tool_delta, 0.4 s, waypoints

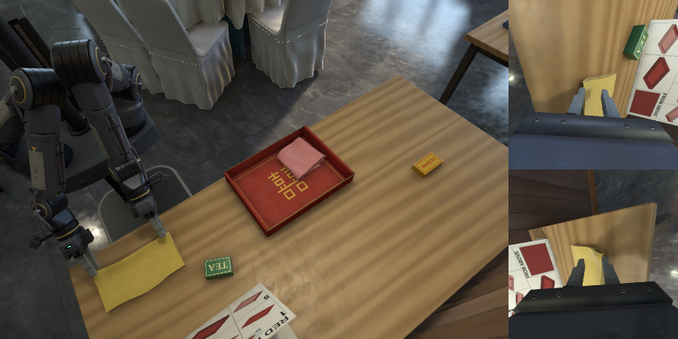R -546 879 255, 33 74 -58, -37 67 64, 32. L -360 881 367, 34 74 -58, 38 -67 -64, 30. Base. Camera 1706, -7 83 55, 100 8 0

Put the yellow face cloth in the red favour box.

R512497488485500502504 L487507493515505473510 B500500500
